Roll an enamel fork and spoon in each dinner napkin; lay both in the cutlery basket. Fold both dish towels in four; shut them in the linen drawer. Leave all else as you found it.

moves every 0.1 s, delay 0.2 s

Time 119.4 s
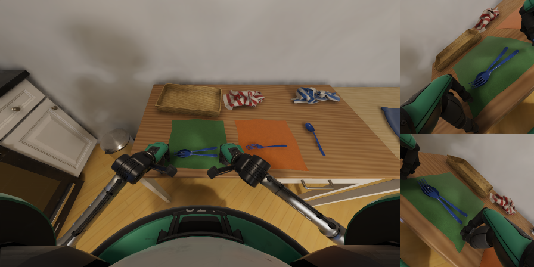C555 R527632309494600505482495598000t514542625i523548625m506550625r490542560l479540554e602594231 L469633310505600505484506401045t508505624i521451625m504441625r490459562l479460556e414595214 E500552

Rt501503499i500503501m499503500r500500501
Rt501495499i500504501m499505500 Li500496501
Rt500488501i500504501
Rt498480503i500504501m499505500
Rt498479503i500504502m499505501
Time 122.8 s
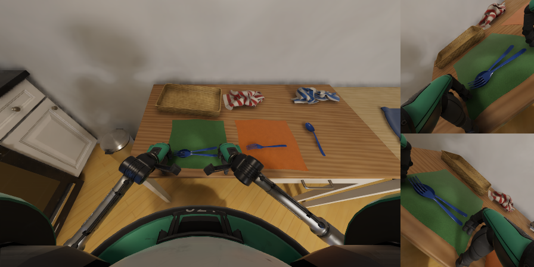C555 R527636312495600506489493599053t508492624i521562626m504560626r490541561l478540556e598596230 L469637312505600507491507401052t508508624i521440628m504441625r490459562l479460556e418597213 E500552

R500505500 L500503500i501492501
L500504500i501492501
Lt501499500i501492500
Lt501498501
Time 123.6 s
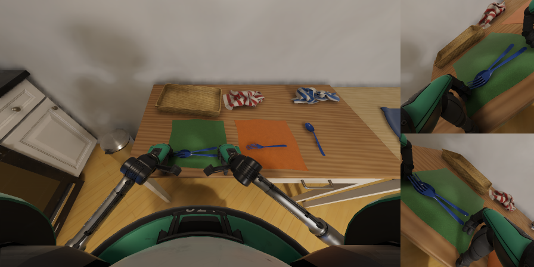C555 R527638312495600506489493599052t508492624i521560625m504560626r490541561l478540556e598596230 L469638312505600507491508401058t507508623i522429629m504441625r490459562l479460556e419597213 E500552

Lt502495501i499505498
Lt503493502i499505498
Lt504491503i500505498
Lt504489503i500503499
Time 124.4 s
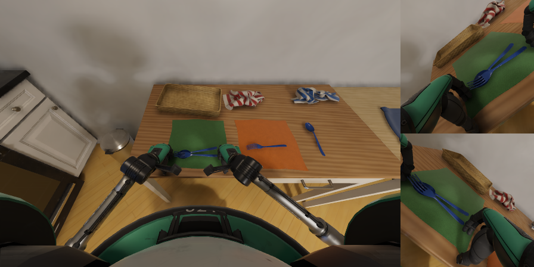C555 R527638312495600506488494599046t509499624i521560625m504560626r490541561l478540556e598596231 L469638312505600506490506401051t508506624i521439626m504441625r490459562l479460556e419597214 E500552

hold
Lt505495501
Lt506497501
Lt506498501
Rt506505501i503497501m502496500r500499505l500499504 Lt507496501
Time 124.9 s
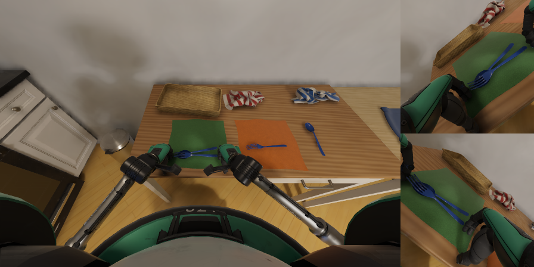C555 R527638312495600506488494599046t509499624i521560625m504560626r490541561l478540556e598596231 L469638312505600506490506401052t509507624i521439626m504441625r490459562l479460556e419597214 E500552

R500502501500500500500t506506501i503496501m502495500
Ri502495500m502495500 Lt507494501
R500501501499500500500t504506500i500492499m500494499 Lt507496501
R500501501t503507500i500493499m500494499l501500500 Lt507496502
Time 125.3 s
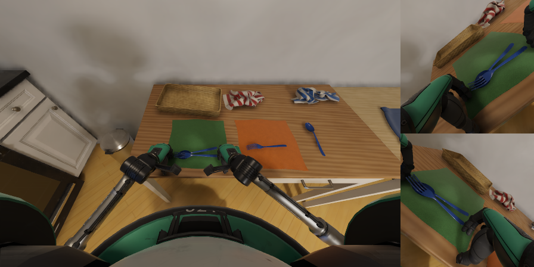C555 R527638312495600505488494599043t511500624i524558626m506557626r490540565l478539559e598596231 L469638312505600506490506401053t509508623i521439626m504441625r490459562l479460556e418597214 E500552

Rt502507500i500494499m500494500 Lt507496502
Rt501509500i500495499m500495500
Rt501511500 Lt507496501
Rt500511500
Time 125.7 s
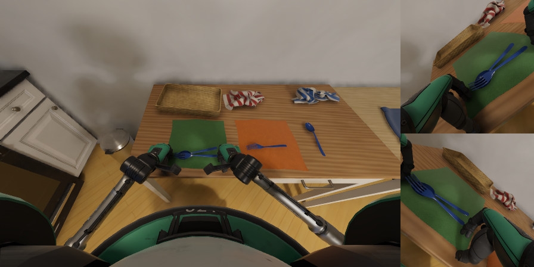C555 R527638312495600504488496599030t514505624i524550625m506550625r490540566l479539559e598596231 L469638312505600506490506401053t511508624i521439626m504441625r490459562l479460556e418597214 E500552

Rt500511500
Rt500511500 Lt507496501
Rt500510500
Rt500510500
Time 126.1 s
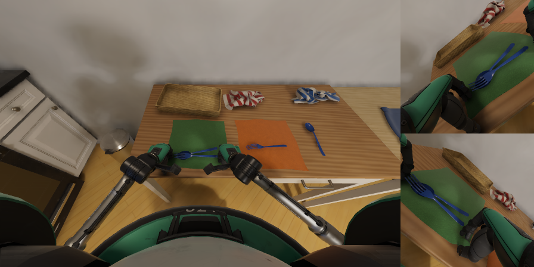C555 R527638312495600504488495599016t515516624i524547625m506547625r490540566l479539559e598596231 L469638312505600506490506401053t512508624i521439626m504441625r490459562l479460556e418597214 E500552

Rt500509500
Rt500509500
Rt500508500
Rt500508500
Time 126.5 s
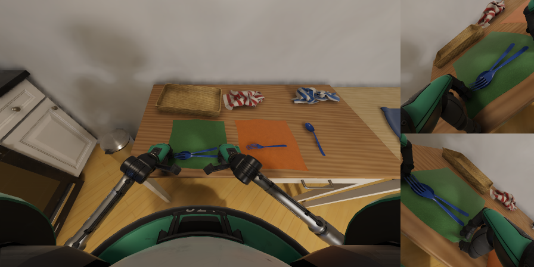C555 R527638312495600504488495599006t515526624i524547625m506547625r490540566l479539559e598596231 L469638312505600506490506401053t513508623i521439626m504441625r490459562l479460556e418597214 E500552

Rt500508500
Rt500508499 Lt505495502
Rt500509499
Lt502494501i503504500m502503500r500500504l500501503
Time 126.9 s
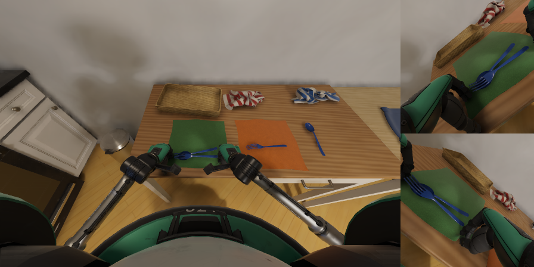C555 R527638312495600504488495599000t515532625i524547625m506547625r490540566l479539559e598596231 L469638312505600506490506401053t513508624i521439626m504441625r490459562l479460556e418597214 E500552

Rt501516495i497494498m499494497r500500499 L501503500500499499500i503505500m502504500
Rt503532487i495487494m498486492r500500497l500500498 Li502506500m502505500
Rt505544476i492480489m497479486 L500502501499499500500t503493501i500506500m501505500r500500501
Rt506544475i493479488r500500497l501500497 L500501501i500506500m500505500
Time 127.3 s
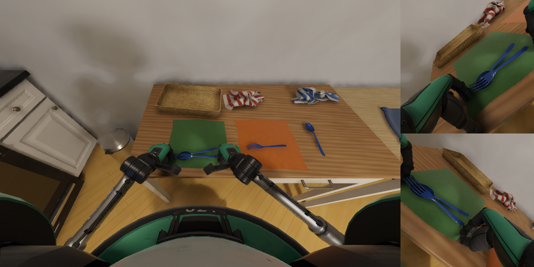C555 R527638312495600504488495599000t515534626i524548625m506548626r490540566l479539559e598596231 L469638312505600505490506401049t512507624i523442626m506443625r490460565l478461559e418597214 E500552

Rr500500497 L500501501500500500500t502494500i500507499m500505500
Ri493480489l501501498 L500501500t501495500i500507498m500505500
Rr500500497l500500498 Lt501494500m500504500
Rl500500498 Lt500492500m500503500
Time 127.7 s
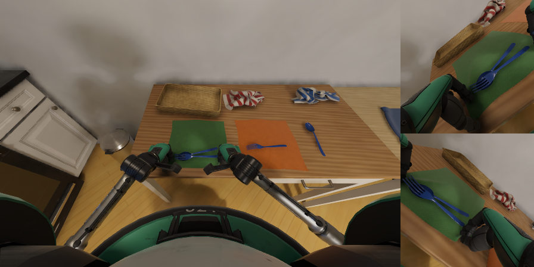C555 R527638312495600504488495599000t516537625i524547625m506547625r490540562l479539556e598596231 L469638312505600504491504401038t514502624i524449626m506449625r490459566l478461559e419598214 E500552

Rr500501497l500500498 Lt500492500
Rr500501497l500501498 Lt500490500
Rl500501498 Lt500487500
Rr500501498l500501498 Lt500486500
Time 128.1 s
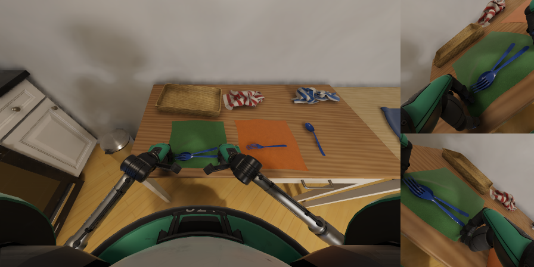C555 R527638312495600505488495599000t516537625i524548625m506547626r490540559l479540554e598596231 L469638312505600504491505401027t515495624i524453624m506453625r490459566l478461559e419598214 E500552

Lt500487500i500497501
Rr500501499l500501499 Lt500488500
Rr500501499 Lt500489500
Lt500490500
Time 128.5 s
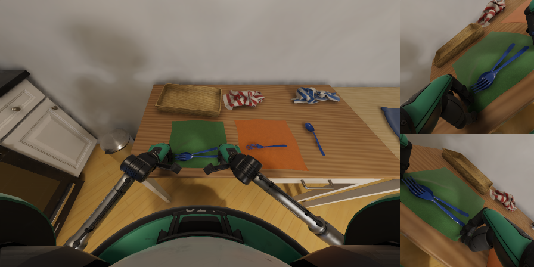C555 R527638312495600505488495599000t516537625i524548625m506547626r490542557l478541551e598596231 L469638312505600504491505401016t515484624i524453624m506454625r490459566l478461559e419598214 E500552

Rr499501499 Lt500490500
Lt500490500
Lt500490499
Lt500490499
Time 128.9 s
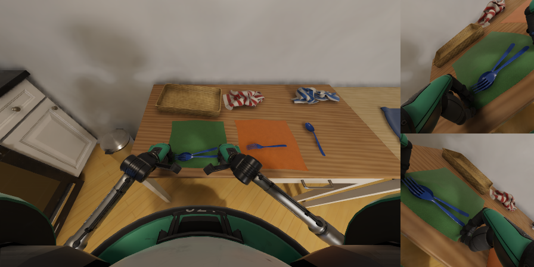C555 R527638312495600505488495599000t516537625i524548625m506547626r490542556l478542551e598596231 L469638312505600504491505401008t515475625i524450625m506454625r490459566l478461559e419598214 E500552

R500499500499500500500 L500500500500500500500t500491499
R500496499498500500500 L500497499499500500500
R501493498 L500495499t500493500
R501492498498500500500t505542476 L500493499499500500500t500493500
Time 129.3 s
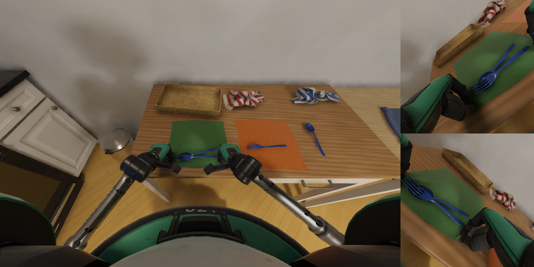C555 R527637312495600504488495599000t516537625i524548625m506547626r489543556l478542551e598596231 L469638312505600504491505401001t515467625i524450625m507453625r490459566l478461559e419598214 E500552

R500492498 L500492498498500500500t500492500
R500491498499500500500 L500492498t500490499
R500491498498500500500 L500491498498500500500t500487496i498505499m499506497r500500499
R500492498 L500491498t502472488i496513495m498514492r500500497l501499498
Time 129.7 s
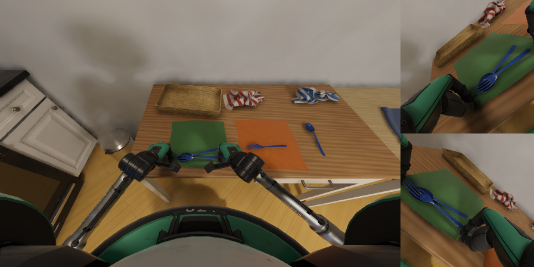C555 R527635311495600502488498599000t516537625i524548625m506547625r489543556l478542551e598596232 L469635311506600502491503400000t515464626i524449626m507451626r490459566l478461559e419598215 E500552

R500493499 L500493499t505459477i494520491m496521487
Lt505458475i494519490m497523485r500500497l501499497
Lt505461476r500500497
R500500500499500500500 Ll500500498
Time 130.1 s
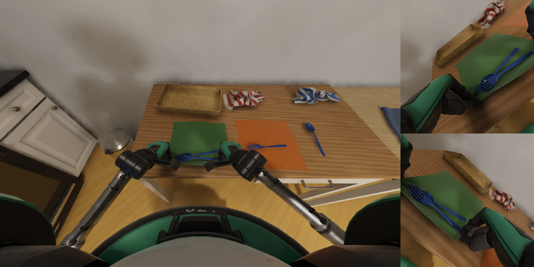C555 R527631310495600500488499599000t516537625i524548625m506547625r489543556l478542551e598596232 L469632311506600500491501400000t516457624i523452625m505452626r490459564l479461558e418598216 E500552

Lr500500497l500500498
R500500500 Lm498516488l500500498
Lr500500497l500499498
Ll500499498
